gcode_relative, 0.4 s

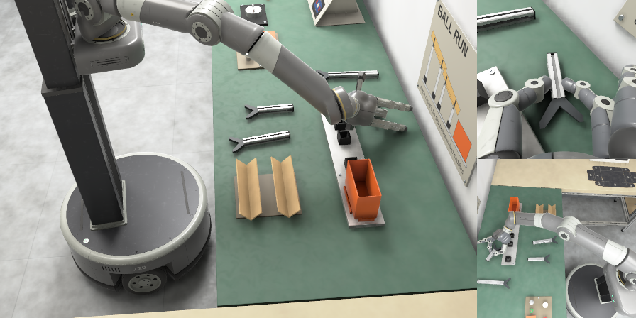R 818 -311 22, 62 52 -58, 70 -71 11, 14, tips 0 -19 175, 30 108 170, 0 18 177, -30 110 169. Camera 234 -1493 1068, 10 71 -70, 98 -18 -5

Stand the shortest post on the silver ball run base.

G91 G1 X-1.0 Y-1.5 Z34.8 A-3.4 B1.7 C0.4 S0.0
